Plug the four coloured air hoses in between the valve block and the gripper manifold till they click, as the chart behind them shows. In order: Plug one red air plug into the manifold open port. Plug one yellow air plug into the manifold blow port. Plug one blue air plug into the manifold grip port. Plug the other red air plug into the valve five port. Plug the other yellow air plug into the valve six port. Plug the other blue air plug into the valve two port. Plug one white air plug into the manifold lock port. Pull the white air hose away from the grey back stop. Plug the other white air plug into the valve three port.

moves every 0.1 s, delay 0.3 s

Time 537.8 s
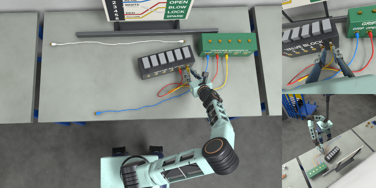C578 R561813343477569569595499532025e560698241

R448504482500482501503
R449505481500482501503
R449505482500482500500
R450504482499482500500
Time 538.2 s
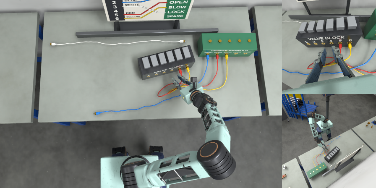C578 R542810334463569562585499553025e556692239

R450504481499482500503
R451504482499483501500
R450503482500483501500
R450502481500483500500
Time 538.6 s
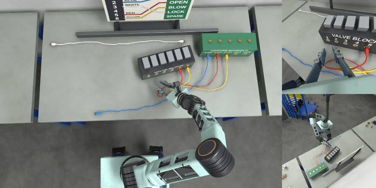C578 R520812325448569550568499573028e554691242

R449502480499483500504e492500516
R450501481499483500500e491500518
R450500481499482500500e489500520
R450500480500482500500e487500521
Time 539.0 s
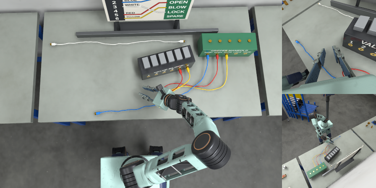C578 R499814317437569535548499588031e551691247

R450500480500483500500
R450500480500483500500
R451501480500483500500
R452502480499483501500
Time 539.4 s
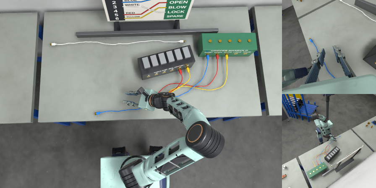C578 R477814308430570517523500597035e546690255

R454505481499483501500
R462510485500486500500
R473513488501490500500
R485515493501495500500
